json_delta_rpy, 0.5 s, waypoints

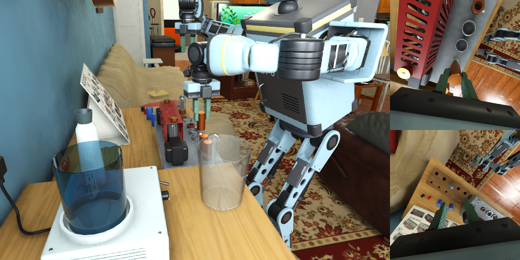R 330 -358 333, 0 0 -100, -57 82 0, 38. L 472 63 172, 0 0 -100, -100 8 0, 28. Base. Camera 869 819 496, -41 -82 -40, -90 44 1

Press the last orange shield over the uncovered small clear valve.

{"right": {"position": {"x": 0.3, "y": 0.4, "z": -0.1}}, "left": {"position": {"x": -0.3, "y": -1.3, "z": -9.9}, "grip": 0.20}, "base": {"forward": 0.4, "left": -0.3, "turn_left": 0.0}}
